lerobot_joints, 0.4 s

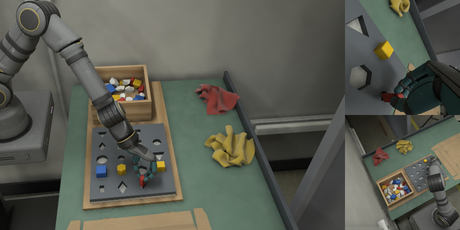R joints -13 34 -41 115 74 6 -81, 472 -223 72, -15 -33 -93, 96 -26 -6, 7, tips 13 30 103, 17 48 104, 3 50 105. Torso joints 505. Base. Camera 421 -851 897, 15 72 -67, 99 -16 5
{"j1.pos": -12.7, "j2.pos": 34.2, "j3.pos": -40.8, "j4.pos": 115.3, "j5.pos": 74.3, "j6.pos": 5.6, "j7.pos": -80.6, "grip.pos": 8, "thumb_x.pos": 13.2, "thumb_y.pos": 29.7, "thumb_z.pos": 103.3, "index_x.pos": 17.5, "index_y.pos": 47.8, "index_z.pos": 104.3, "middle_x.pos": 3.0, "middle_y.pos": 49.9, "middle_z.pos": 104.6, "t1.pos": 505.5, "forward.pos": 0.0, "left.pos": 0.0, "turn_left.pos": 0.0}

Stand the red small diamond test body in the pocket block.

{"j1.pos": -6.5, "j2.pos": 32.1, "j3.pos": -34.1, "j4.pos": 115.6, "j5.pos": 87.1, "j6.pos": 3.1, "j7.pos": -96.5, "grip.pos": 0, "thumb_x.pos": 12.3, "thumb_y.pos": 36.2, "thumb_z.pos": 101.3, "index_x.pos": 17.4, "index_y.pos": 45.4, "index_z.pos": 103.3, "middle_x.pos": 3.5, "middle_y.pos": 44.2, "middle_z.pos": 102.0, "t1.pos": 505.2, "forward.pos": 0.0, "left.pos": 0.0, "turn_left.pos": 0.0}
